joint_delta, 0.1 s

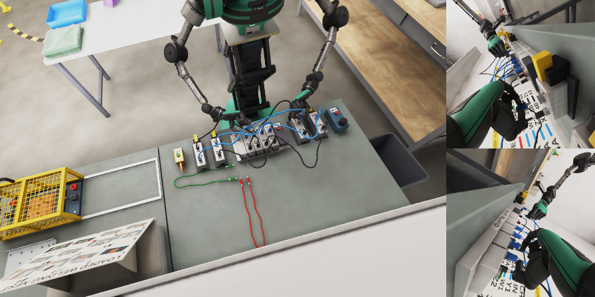R joints 7 46 -32 86 -24 34 -20, 511 -191 90, 96 23 -17, -22 97 7, 10, tips 17 29 106, 19 64 108, 6 44 66, -10 42 58, -22 41 52. L joints 25 44 -56 94 -3 4 -33, 536 82 107, 96 -13 -26, 13 99 0, 3, tips 18 -34 106, 18 -58 108, 7 -45 63, -10 -43 55, -22 -42 51. Torso joints 373. Base. Camera 1037 -352 992, -46 3 -89, 25 96 -9

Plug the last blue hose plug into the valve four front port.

R470529517548510485505500t500500500i499501499m500499507r500499505l501497504 L500500500500500500500498t500493496i501508496m500500500r500500500l501500500 B500500500
